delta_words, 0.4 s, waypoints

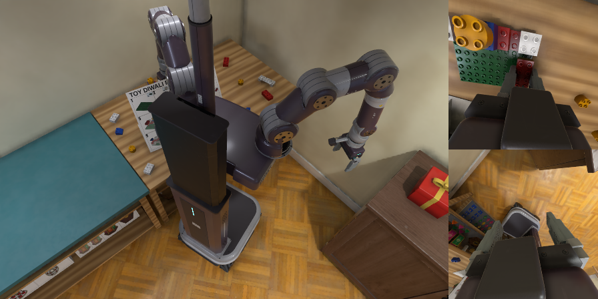R 497 1014 625, 0 100 0, 26 0 -97, 94. L -304 1113 1147, -11 98 13, 75 0 66, 30. Base. Camera 1148, 0 83 55, 100 0 0

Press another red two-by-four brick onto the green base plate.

R right 0 L left 6 down 2 away 6 close 30 B500500500
